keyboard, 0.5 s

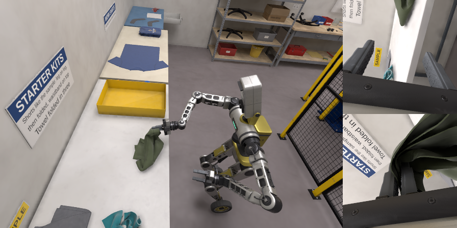R -19 1037 927, -98 14 -16, 19 92 -35, 7. L 275 1128 629, -96 12 24, 12 99 -2, 80. Base. Camera 2010, 7 68 73, 99 -11 0

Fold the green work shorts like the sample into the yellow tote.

R> d11 f32 w15 k8 e2 x1
